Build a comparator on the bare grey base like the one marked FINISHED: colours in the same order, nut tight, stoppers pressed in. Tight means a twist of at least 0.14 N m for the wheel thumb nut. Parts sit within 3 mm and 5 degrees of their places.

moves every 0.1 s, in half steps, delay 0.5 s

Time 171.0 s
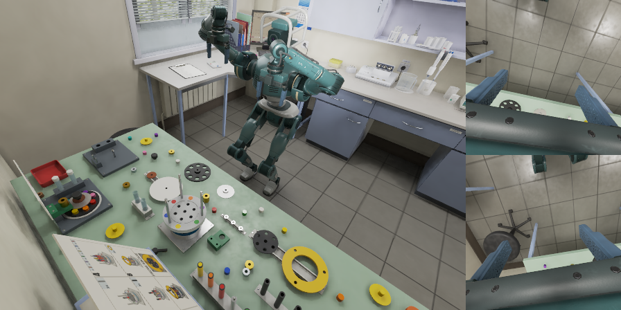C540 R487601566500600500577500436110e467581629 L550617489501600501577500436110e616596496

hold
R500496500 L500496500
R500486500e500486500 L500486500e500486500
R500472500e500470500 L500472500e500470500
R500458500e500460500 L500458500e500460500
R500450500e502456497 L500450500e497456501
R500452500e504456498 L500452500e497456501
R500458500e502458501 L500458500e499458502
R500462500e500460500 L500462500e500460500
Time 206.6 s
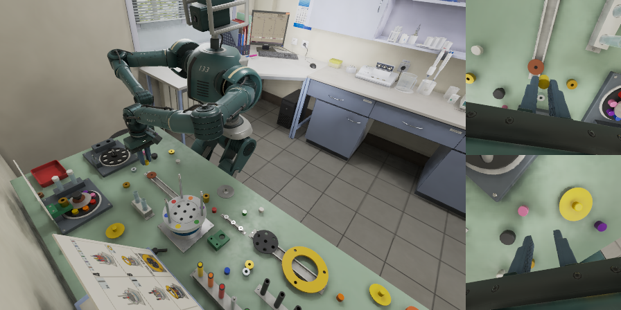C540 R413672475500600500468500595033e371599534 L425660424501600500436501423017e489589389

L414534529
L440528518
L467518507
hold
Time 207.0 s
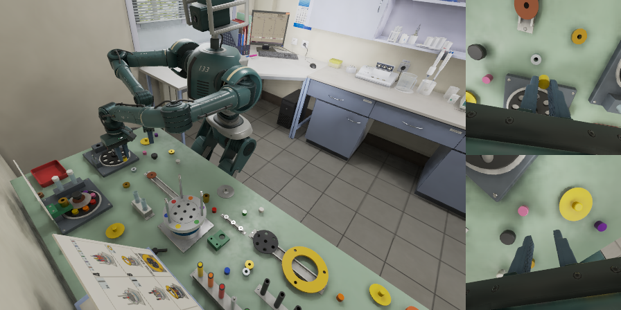C540 R413672475500600500468500595033e371599534 L395668436501600500435501424017e464596405

hold
L499500494499500502500
hold
hold
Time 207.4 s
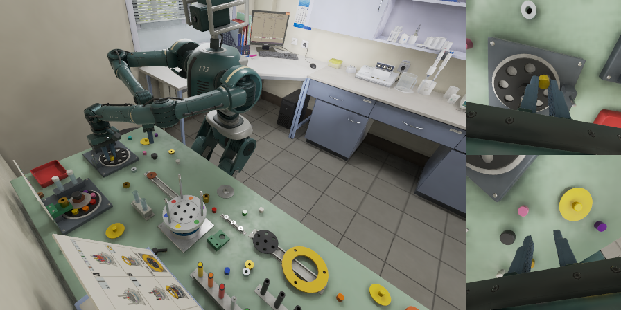C540 R413672475500600500468500595033e370599534 L379674444501600500434501425017e450603424

hold
hold
R497500501
hold
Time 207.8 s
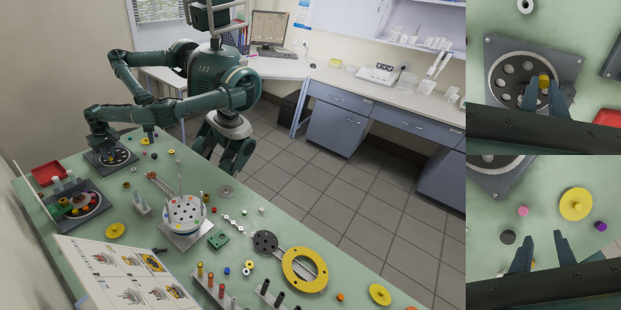C540 R413672475500600500468500595033e370599534 L378675443500600500434500425017e449604425

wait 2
L501508503
L499516504
L499518502
L500516500
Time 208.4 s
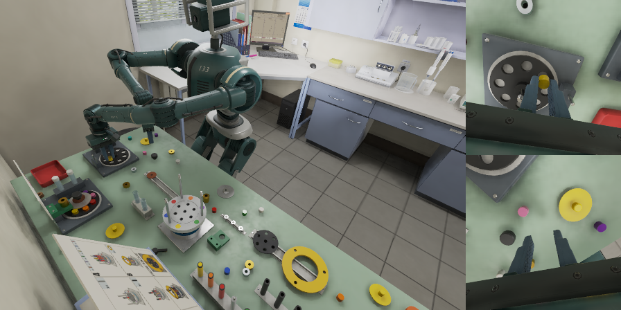C540 R413672475500600500468500595033e370599534 L378675443500600500434500425017e449604425

L500512500
L500508500
L500504500
hold
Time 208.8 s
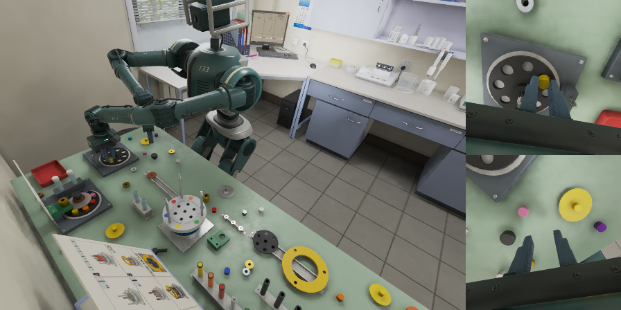C540 R413672475500600500468500595033e370599534 L378677444500600500434500425017e449605426

hold
L500502500500500500514
L500502500500500500508
hold
